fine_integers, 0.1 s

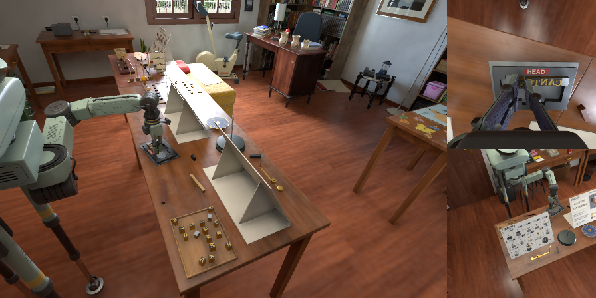R 584 256 49, 0 -1 -100, -25 97 -1, 10. Base. Camera 457 -680 746, 37 71 -60, 90 -42 6
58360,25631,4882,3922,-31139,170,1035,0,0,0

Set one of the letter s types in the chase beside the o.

58258,25791,4907,3925,-31137,160,773,-2,-16,2
